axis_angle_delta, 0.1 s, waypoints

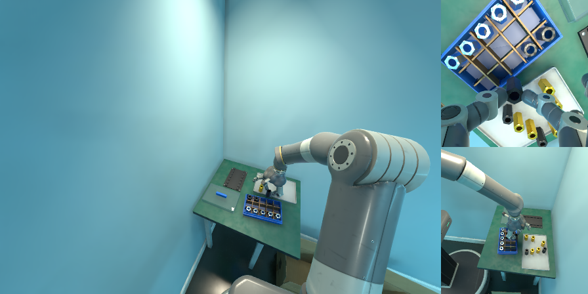R 596 80 924, 4 3 -100, 66 75 5, 18, tips 0 -22 175, 30 99 175, 0 20 178, -30 94 176. Base. Camera 22 184 1637, 75 25 -62, 32 -95 0

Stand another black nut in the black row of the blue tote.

position: -1.6 1.6 -1.0; rotation: 0.39 0.34 0.86 1.0; gripper: 0.4; thumb: 0.0 1.2 -0.4; index: 0.0 -0.1 0.1; middle: 0.0 -2.0 -0.8; ring: 0.0 0.0 0.0
base: 0.0 0.0 0.0
